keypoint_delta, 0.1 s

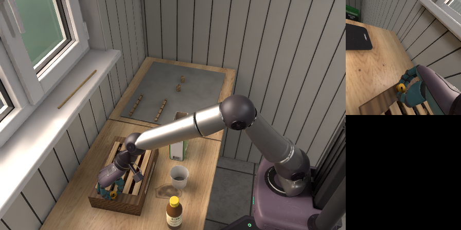R -221 948 581, 1 100 -1, -93 1 -37, 20, tips 14 29 124, 24 64 125, 6 63 125, -10 43 56, -22 42 51. Base. Camera 1052, 0 69 72, 100 1 0

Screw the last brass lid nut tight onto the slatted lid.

R501499497485500489509500516t503512497i499494498m500496499r500500500l501500500
